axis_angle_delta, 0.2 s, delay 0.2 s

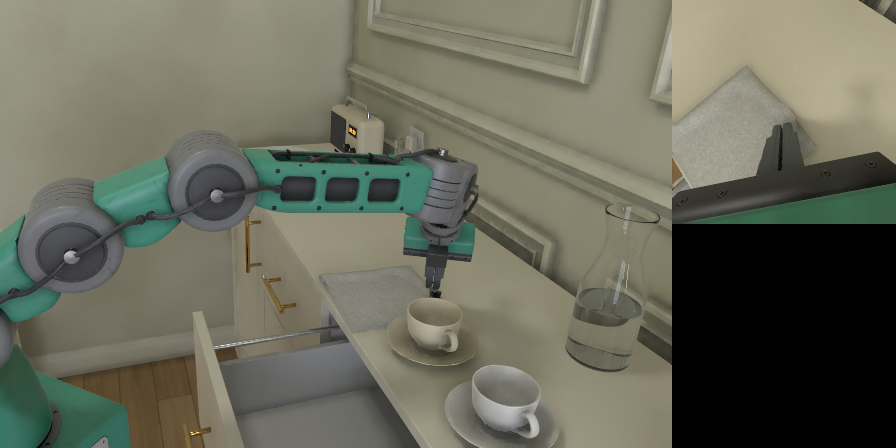R 653 -386 913, 46 11 -88, 25 -97 0, 2. Camera -287 -602 1418, 84 37 -39, 42 -91 4

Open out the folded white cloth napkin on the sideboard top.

position: 0.3 0.6 0.8; rotation: -0.40 0.88 -0.26 4.0; gripper: 0.0
